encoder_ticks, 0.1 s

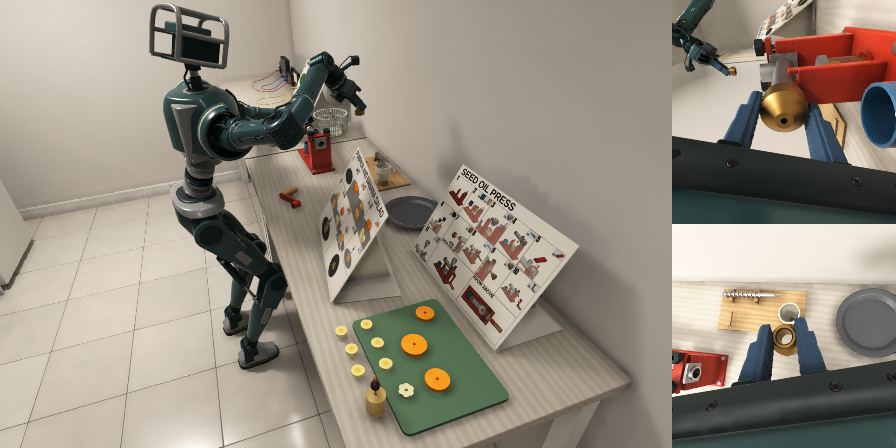R joints 141 72 -112 115 -91 75 39, 483 -324 351, 67 5 -74, 8 -100 0, 22. L joints 53 40 -60 64 154 -83 154, 497 136 131, -21 -98 0, 31 -6 -95, 44. Torso joints 396. Base. Camera -249 -1486 785, 39 74 -55, 87 -50 -5
3654,2865,772,3354,1015,2897,2492,22,2651,2507,1371,2782,3801,1098,3801,44,396,0,0,2048

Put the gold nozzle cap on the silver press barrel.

3655,2865,773,3354,1015,2898,2492,15,2649,2504,1372,2787,3800,1104,3802,38,396,0,0,2048
